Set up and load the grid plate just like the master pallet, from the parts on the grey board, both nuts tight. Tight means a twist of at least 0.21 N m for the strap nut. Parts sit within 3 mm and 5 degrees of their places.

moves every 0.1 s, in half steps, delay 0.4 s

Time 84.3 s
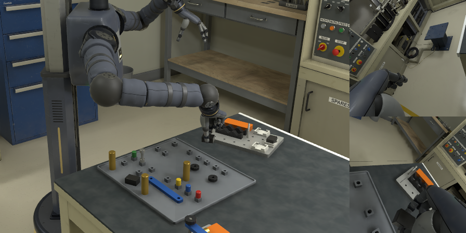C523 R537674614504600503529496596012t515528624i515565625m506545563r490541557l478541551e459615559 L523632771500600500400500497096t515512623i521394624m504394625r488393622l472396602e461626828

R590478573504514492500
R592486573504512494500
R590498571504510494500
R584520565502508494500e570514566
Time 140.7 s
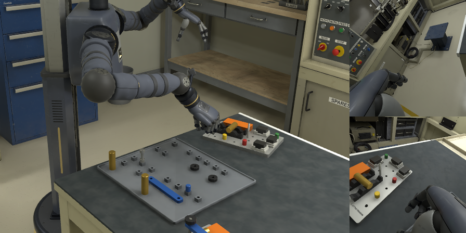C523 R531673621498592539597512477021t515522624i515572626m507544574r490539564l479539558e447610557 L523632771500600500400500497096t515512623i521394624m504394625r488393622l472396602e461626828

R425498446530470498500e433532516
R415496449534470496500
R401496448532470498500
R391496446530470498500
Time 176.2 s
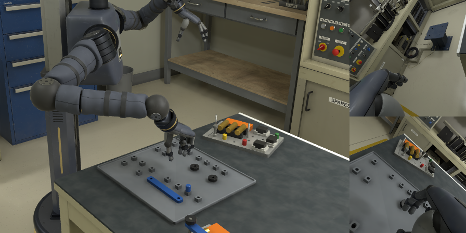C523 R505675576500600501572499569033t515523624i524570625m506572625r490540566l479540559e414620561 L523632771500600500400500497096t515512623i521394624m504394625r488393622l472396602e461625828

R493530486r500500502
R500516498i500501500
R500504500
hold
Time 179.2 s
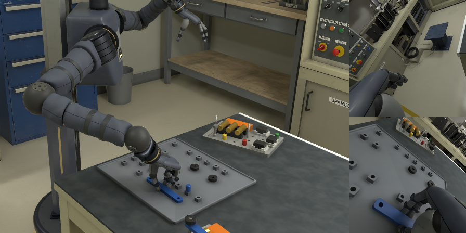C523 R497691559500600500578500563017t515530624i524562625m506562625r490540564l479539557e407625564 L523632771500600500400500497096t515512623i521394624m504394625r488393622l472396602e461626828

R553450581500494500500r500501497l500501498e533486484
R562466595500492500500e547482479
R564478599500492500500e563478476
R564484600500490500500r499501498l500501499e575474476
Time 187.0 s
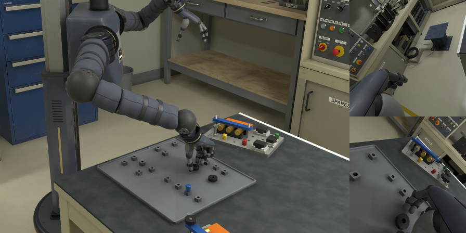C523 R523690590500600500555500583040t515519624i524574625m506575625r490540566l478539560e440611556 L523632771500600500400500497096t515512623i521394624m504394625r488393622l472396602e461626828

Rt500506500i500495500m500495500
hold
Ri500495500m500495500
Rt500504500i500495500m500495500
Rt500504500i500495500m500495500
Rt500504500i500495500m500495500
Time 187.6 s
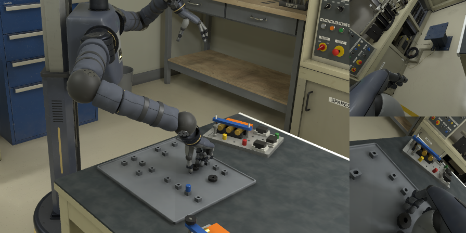C523 R523691590500600500555500583038t515520624i524573625m506574625r490540566l478539560e441611556 L523632771500600500400500497096t515512623i521394624m504394625r488393622l472396602e461626828

Rt500500499i499500500m500495500
Ri500501500m500498500
Rt500507499i499496499m500498499r500500499
Rt501513498i499493499m500497498r500500497l501500497
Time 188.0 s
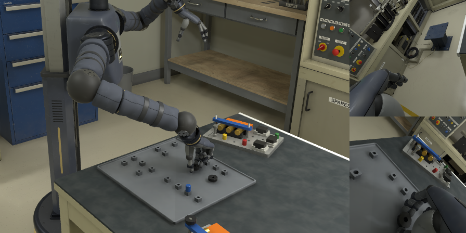C523 R523691590500600500555500583026t515525625i524567625m506566625r490540566l478539560e441611556 L523632771500600500400500497096t515512623i521394624m504394625r488393622l472396602e461626828

Rt501510499i500495499m500498499
Rt501510498i500495499m500496499r500500497
R500494502t501511497i499494498m500496498r500500497l501501497
R502480502r500500497
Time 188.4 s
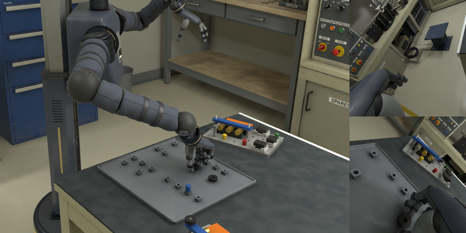C523 R523691590500600500555500583025t515525624i524566626m506564626r490540566l478539560e441611556 L523632771500600500400500497096t515512623i521394624m504394625r488393622l472396602e461626828

R513466513500502500500m500495498r500500497l500500498
R528460532500504500500r500500497l500500498
R547460553500508500500t501511497i499493498l500500498
R566462570500512500500t501512497r500501498l500501498
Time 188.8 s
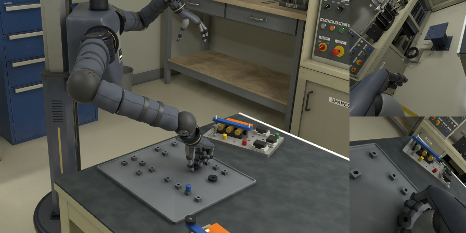C523 R523690590500600500555500583023t515527624i524565626m506564625r490540562l479539556e441611556 L523632771500600500400500497096t515512623i521394624m504394625r488393622l472396602e461626828

R575466580500518500500e581480509
R577470584500524500500r500501499l500501499e585476517
R577470586500528498500t501514497i499492498m500495498r499501499l500501499e585476521
R577472584500530498500m500494498e590476529
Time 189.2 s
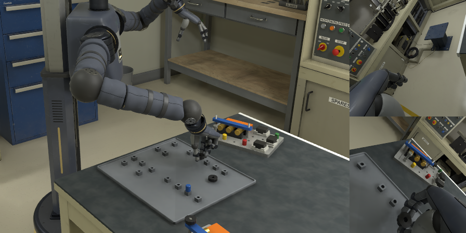C523 R531681599500600500559500581023t515527624i524565625m506564625r490540558l479540553e449610557 L523632771500600500400500497096t515512623i521394624m504394625r488393622l472396602e461626828

R577470584500530500500r500501499e594468539
R577470584500528500500t501514496r500502499
R577472582500524498500
R573474580502518498500
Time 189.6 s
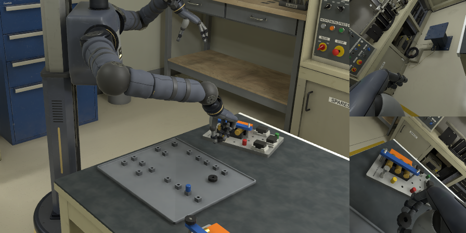C523 R546675615500600500571500570023t515527624i524565625m506564625r490541557l478541551e463606560 L523632771500600500400500497096t515512623i521394624m504394625r488393622l472396602e461626828

R564486570500512500500
R553502555500508500500e561488555
R536516538500506498500e540498538
R517522517e521510519
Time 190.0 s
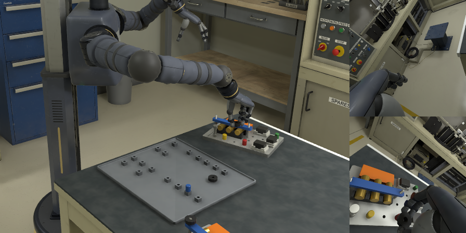C523 R563669634500600500584500554022t515527624i524565625m506564625r490543556l478542551e484599571 L523632771500600500400500497096t515512623i521394624m504394625r488393622l472396602e461626828

R504520504e506506506
Re500502500
hold
R498500500
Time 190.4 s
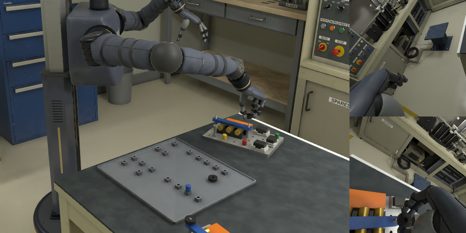C523 R574669647499600500588501548022t515527624i524565625m506564625r490543556l478542551e498597582 L523632771500600500400500497096t515512623i521394624m504394625r488393622l472396602e461626828

hold
R500504500
R500508498502500498500
R498510498502500496500
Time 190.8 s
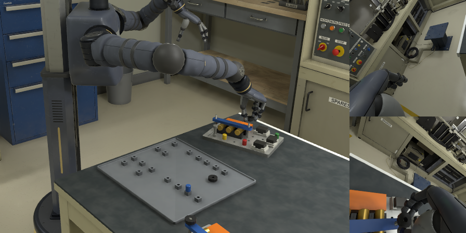C523 R575671648500600500588500548022t515527624i524565625m506564625r490543556l478542551e499598583 L523632771500600500400500497096t515512623i521394624m504394625r488393622l472396602e461626828

R496510500
R498510500
R500510500
R502510498
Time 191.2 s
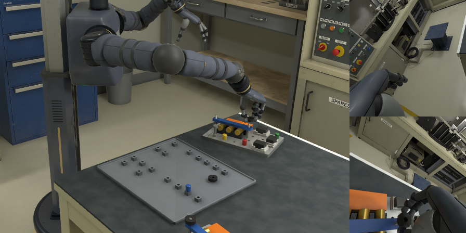C523 R575672648501600500588499548022t515527624i524565625m506564625r490543556l478542551e498599583 L523632771500600500400500497096t515512623i521394624m504394625r488393622l472396602e461626828

R500510498
R500508500
R500506500
hold
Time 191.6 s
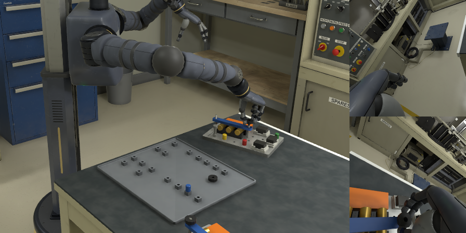C523 R575674648502600501588498548022t515527624i524565625m506564625r490543556l478542551e498600583 L523632771500600500400500497096t515512623i521394624m504394625r488393622l472396602e461626828

hold
Rt501510498i499494499m500496499
Rt500503500i500498500m500499500
Rt500499500i500501500m500501500
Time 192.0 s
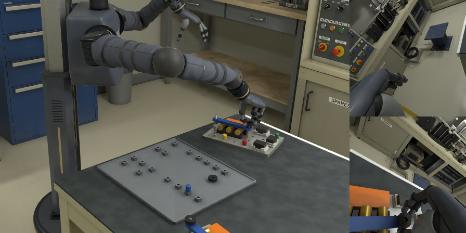C523 R575676648502600501588498548022t515527624i524565625m506564625r490543556l478542551e499601583 L523632771500600500400500497096t515512623i521394624m504394625r488393622l472396602e461626828

Rt500498500i500502500m500502500
Rt500497500i500503500m500503500
Rt500496500i500505500m500505500
Rt500496500i500505500m500507500r500500503l501498503
Rr500497506l501498506
Rr500499504
Rr500498504l500500502
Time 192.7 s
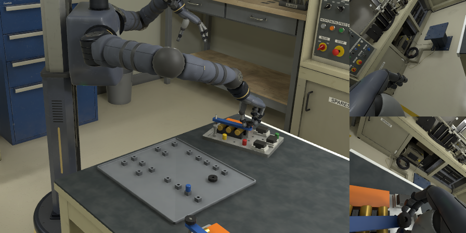C523 R575676648502600501588498548029t515524625i524569626m506567626r490543556l478542551e499601583 L523632771500600500400500497096t515512623i521394624m504394625r488393622l472396602e461626828

R504500500r500498503l500500502
R522498499r500498503
R532498500r500500502l500500502
R513500513l500500502
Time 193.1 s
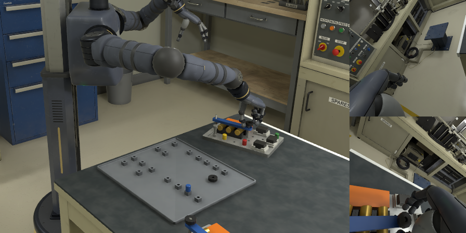C523 R575676648502600501588498548037t515521624i524573626m506573626r490541561l479539556e499601583 L523632771500600500400500497096t515512623i521394624m504394625r488393622l472396602e461626828

R490498529r500501501
R486498537t502507500e511490513
R488498533t505508500r500500501
R464498504t505510499
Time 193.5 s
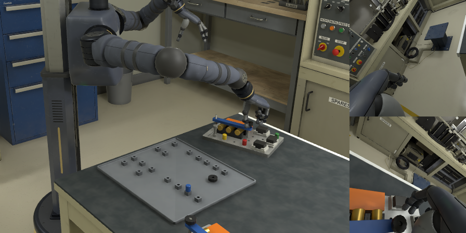C523 R579676648502600500588498548042t514516625i524573626m506573626r490540565l478539558e500601585 L523632771500600500400500497096t515512623i521394624m504394625r488393622l472396602e461626828

R446500471t503509499
R470500466t500501500
R505500476t499497500
R517502475m499491498
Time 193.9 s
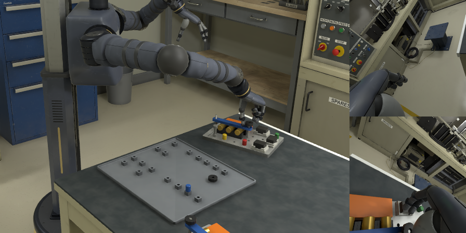C523 R575676653502600500588498548039t515519625i524573626m506573626r490540566l478539560e502600587 L523632771500600500400500497096t515512623i521394624m504394625r488393622l472396602e461626828

R514502471m499490498 L502500500
R508502463i499499499m499491498
R508502467
R536502496i498491498m500499499
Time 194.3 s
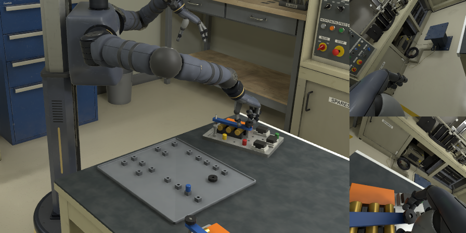C523 R571676647502600501587498548040t515521624i524574626m507578626r490540566l478539560e497601581 L523632771500600500400500497096t515512623i521394624m504394625r488393622l472396602e461626828

R556500529i498490499m500503501e545500546
R530498536i500497500e532496534
R496498526i500501501e509490512
R481498523e502492504
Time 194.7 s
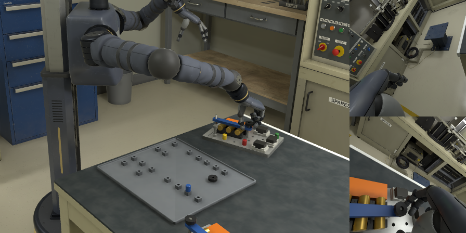C523 R574676642502600501588498548038t515520624i524578626m506570624r490540566l478539560e495601579 L523632771500600500400500497096t515512623i521394624m504394625r488393622l472396602e461626828

R484498527t504503500
R490500537t506504501 L498500504
R490498535t507506500 L500502504
R464498502t506510500 L500502502
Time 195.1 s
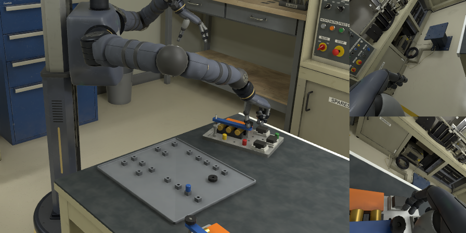C523 R579677648502600500588498548040t511518624i523572625m506573625r490540566l478539560e501600586 L523632771500600500400500497096t515512623i521394624m504394625r488393622l472396602e461626828

R446500467 L500500498
R470500464t499500500
R505500476t498498500m500498499
R517504475m500492498
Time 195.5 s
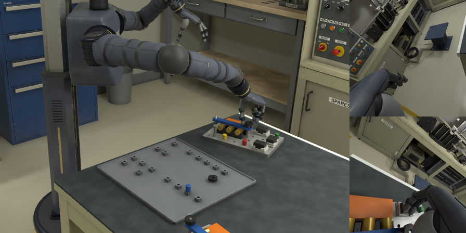C523 R575676654502600500588498548038t516520625i523573626m506573625r490540566l478539560e502600587 L523632771500600500400500497096t515512623i521394624m504394625r488393622l472396602e461626828

R512504469m500491498 L502500500
R506502462t499499500m500492498
R510502467m499493498
R536504498i499491499m500498500e523498523
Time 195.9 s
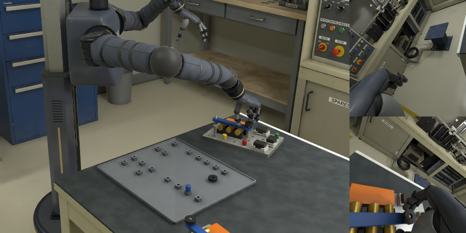C523 R571676648502600501587497549040t516521625i523573626m507579626r490540566l478539560e497600581 L523632771500600500400500497096t515512623i521394624m504394625r488393622l472396602e461626828

R554502531i499490499m500502501e547498547
R530498536i500497499m500503501 L500502504
R495500524i500501500
R481498521
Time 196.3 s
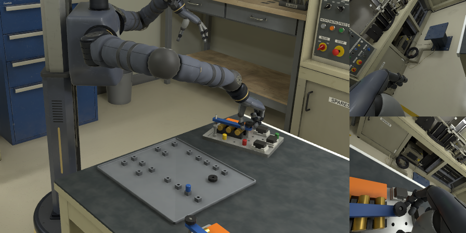C523 R574676642502600501588498548038t515520625i524577626m506570624r490540566l478539560e495601580 L523632771500600500400500497096t515512623i521394624m504394625r488393622l472396602e461626828

R484498527t505503500m500501500
R492500537t506504500
R490500535t507506499
R464500504t505510499
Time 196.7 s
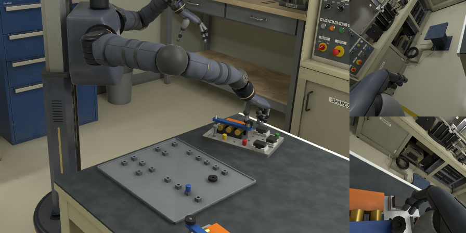C523 R578677648502600500588498548040t511518624i523572625m506572625r490540566l478539560e501600586 L523632771500600500400500497096t515512623i521394624m504394625r488393622l472396602e461626828

R444500469t501506499e462492460
R470500464t498500500
R504500474
R518502473t498498501m499492499
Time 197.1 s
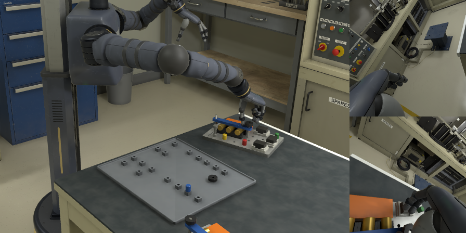C523 R575677654502600500588498548038t517520624i523573625m506573625r490540566l478539560e502600587 L523632771500600500400500497096t515512623i521394624m504394625r488393622l472396602e461626828

R516502473m499490498 L502502500
R521500475m499491498
R525500483 L500498496
R518502493i499495499m500501500
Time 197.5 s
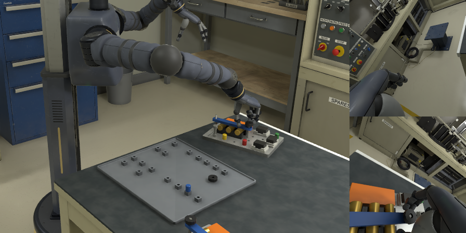C523 R571677648502600501587498548040t516522624i524574625m507579626r490540566l478539560e497599582 L523632771500600500400500497096t515512623i521394624m504394625r488393622l472396602e461626828

R506500502i500498500 L500500502
Rm500503501
Ri500501501
R506500502i500501500
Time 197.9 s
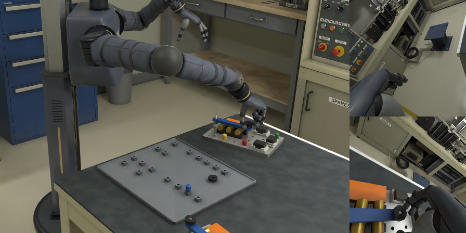C523 R576677643502600501588498548036t515521625i524574625m506570624r490540566l478539560e497599582 L523632771500600500400500497096t515512623i521394624m504394625r488393622l472396602e461626828

R525500511
R533500518
R513498519
R489498519
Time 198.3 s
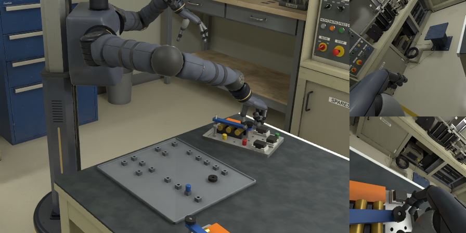C523 R576676644502600501588498548038t515520625i524573626m506573625r490540566l478539560e498600582 L523632771500600500400500497096t515512623i521394624m504394625r488393622l472396602e461626828

R481498523
R484498529t505503499e507488510
R490500537t507504499e511492513
R490498533t508507499e506498508
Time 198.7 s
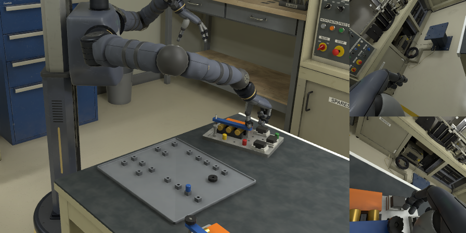C523 R580677647502600500588498548040t512519625i524574625m506573625r490540566l478539560e501600586 L523632771500600500400500497096t515512623i521394624m504394625r488393622l472396602e461626828

R464500502t507511499e483496481
R446500471t502507500
R468500466t499500501
R503500474t497498501
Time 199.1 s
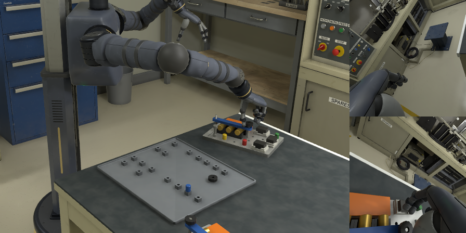C523 R576677653502600500588498548044t514514624i524574625m506573625r490540566l478539560e502599587 L523632771500600500400500497096t515512623i521394624m504394625r488393622l472396602e461626828

R518504473m500492498
R514502469m499491498
R506502464t499499500m500492498
R510502467i499495500m500494499 L498498496
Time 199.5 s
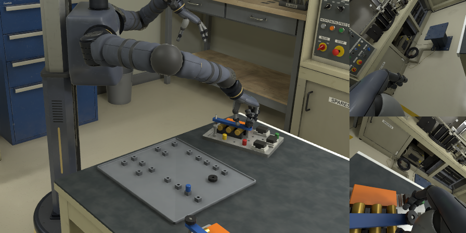C523 R570676649503600501587497548040t517522624i524574625m507581627r490540566l478539560e497598582 L523632771500600500400500497096t515512623i521394624m504394625r488393622l472396602e461626828

R536502498i498491499m500498500
R556500531i498490499m500502501 L500500500
R532500534i500497500m500503501e530492534
R495500524i500501500e509490512
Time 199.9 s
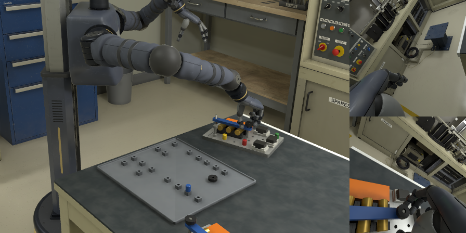C523 R573676643502600501588498548041t515521625i525581626m506571625r490540566l478539560e496599580 L523632771500600500400500497096t515512623i521394624m504394625r488393622l472396602e461626828

R481496523t502502500
R484498527t505503500
R490500535t507504500
R490500535t508507499 L500502504
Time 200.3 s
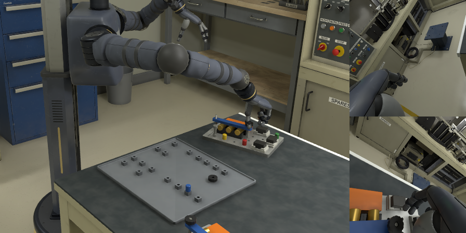C523 R580677647502600500588499548039t512518625i523571625m506572625r490540566l478539560e501599586 L524632771500600500400500497096t515512623i521394624m504394625r488393622l472396602e461626828

R464500504t507510499
R444500469t502507499
R468500464t498500500
R504500474e494494494
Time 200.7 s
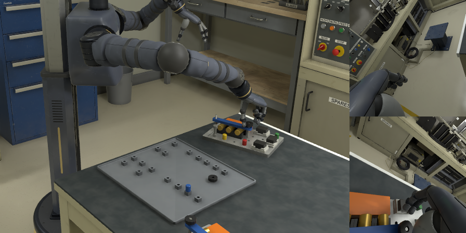C523 R576677652502600500588498548044t514514625i523573625m506573626r490540566l478539560e502598587 L523632771500600500400500497096t515512623i521394624m504394625r488393622l472396602e461626828

R519502475t498498500m499492498
R514502471m499490497 L502500500
R508502461i500499500m499492497 L500498496
R510502467m499493498
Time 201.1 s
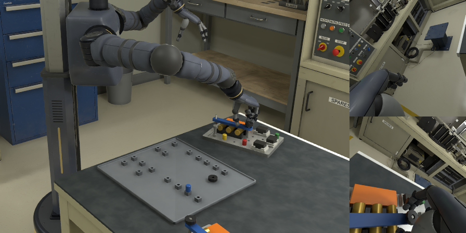C523 R570677649503600501587497548040t517522624i523573625m507581627r490540566l478539560e497599582 L523632771500600500400500497096t515512623i521394624m504394625r488393622l472396602e461626828

R536502498i499491499m500498500
R554500529i499490499m500502501 L498500502
R532498536i500497500m500504502
R495500524i500501500m500503501
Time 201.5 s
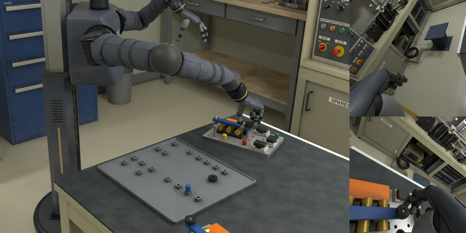C523 R573677643502600501588498548040t516521624i525581626m506571624r490540566l478539560e496598581 L523632771500600500400500497096t515512623i521394624m504394625r488393622l472396602e461626828

R481498523e502486506
R484500527t505503501e507490510
R492498539t506504501
R490498535t507507500
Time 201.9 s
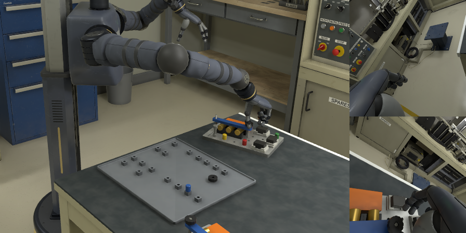C523 R580677647502600500588499548039t512518624i524571625m506573625r490540566l478539560e501599586 L523632771500600500400500497096t515512623i521394624m504394625r488393622l472396602e461626828

R464500502t506511500
R444502467t501506499
R468500464t498500500
R505500476t498498500
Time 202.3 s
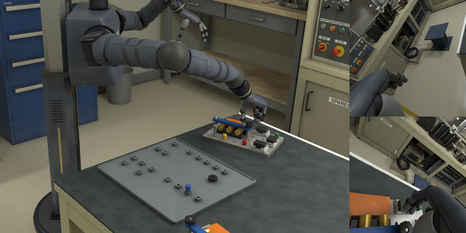C523 R576677653502600500588498548044t514514625i524573625m506573625r490540566l478539560e502598588 L523632771500600500400500497096t515512623i521394624m504394625r488393622l472396602e461626828

R519504475t498498500m499491498
R516502473m499491498e498492500 L502500500
R521502475m499492498e502492504 L500498496
R525500483m500494499e508502508
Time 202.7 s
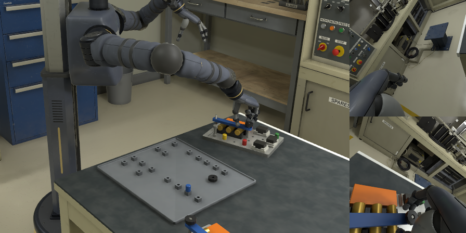C523 R570677649503600501587497548040t516522624i524573625m507581627r490540566l478539560e498598582 L523632771500600500400500497096t515512623i521394624m504394625r488393622l472396602e461626828

R518502493i499496500m501500500
R506500502m500503501 L500502502
hold
hold
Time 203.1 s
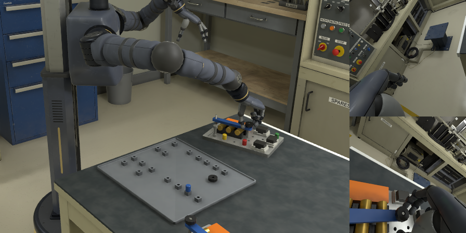C523 R574677644502600501588498548037t515521624i524575625m506571624r490540566l478539560e498597583 L523632771500600500400500497096t515512623i521394624m504394625r488393622l472396602e461626828

R521500509i500501500m500501500
R537500518
R517500521
R491500519
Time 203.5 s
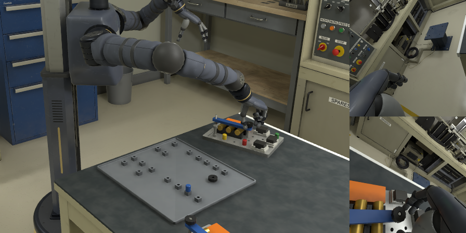C523 R576677644502600501588498548037t515521624i524573625m506573625r490540566l478539560e498598583 L523632771500600500400500497096t515512623i521394624m504394625r488393622l472396602e461626828

R481498521t503502500
R484498527
R490498537t507504500
R490498535t508507500e509490514
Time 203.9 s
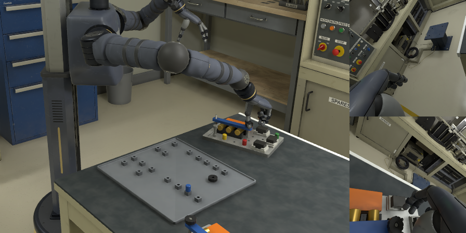C523 R580677647502600500588498548040t511518624i524574625m506573625r490540566l478539560e502598587 L523632771500600500400500497096t515512623i521394624m504394625r488393622l472396602e461626828

R466500506t507511499
R444500471
R466500466t499500500
R503500476t497498501
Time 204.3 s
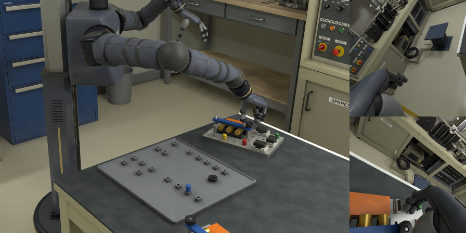C523 R576677652502600500588498548045t514513625i524574625m506573625r490540566l478539560e502598588 L523632771500600500400500497096t515512623i521394624m504394625r488393622l472396602e461626828

R517504475m499492499e493516490
R514502471t498499500m499491498e489516487
R506502464i500499500m500492498
R508500465m500494499
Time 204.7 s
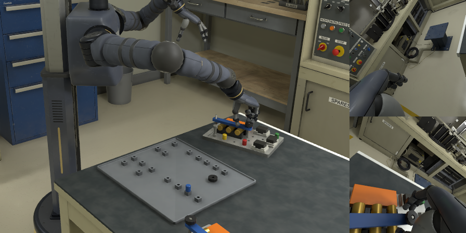C523 R570677649503600501587497548040t517522624i524574625m507580626r490540566l478539560e498597583 L523632771500600500400500497096t515512623i521394624m504394625r488393622l472396602e461626828

R534500494i499491499
R556500529i498489499m500502501
R534500536i499496500
R497502524i500501500m500503500
